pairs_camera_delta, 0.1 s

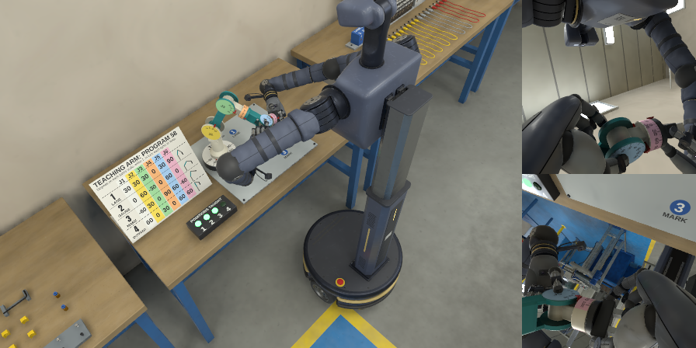R 61 -239 1672, 11 31 -94, 25 91 33, 32, tips 15 14 125, 17 76 125, 6 45 63, -10 43 56, -22 42 51. L 5 -195 1606, 3 -87 49, -51 41 76, 22, tips 21 -22 124, 14 -74 125, 6 -45 62, -10 -43 56, -22 -42 51. Base. Camera 2232, -9 -63 -77

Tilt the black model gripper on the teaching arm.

R: position x=-4 y=+0 z=-1 rotation rx=+6.9 ry=-7.1 rz=+7.0 grip=-15 thumb thumb_x=+4 thumb_y=+36 thumb_z=-10 index index_x=+3 index_y=-34 index_z=-11 middle middle_x=+0 middle_y=+0 middle_z=+0 ring ring_x=+0 ring_y=+0 ring_z=+0 little little_x=+1 little_y=-1 little_z=+1 | L: position x=+2 y=-1 z=+1 rotation rx=+0.0 ry=+0.1 rz=+0.1 grip=-15 thumb thumb_x=+1 thumb_y=-32 thumb_z=-11 index index_x=+6 index_y=+35 index_z=-12 middle middle_x=+0 middle_y=+0 middle_z=+0 ring ring_x=+0 ring_y=+1 ring_z=+0 little little_x=+0 little_y=+0 little_z=+0 | base forward=+0 left=+0 turn_left=+0.0
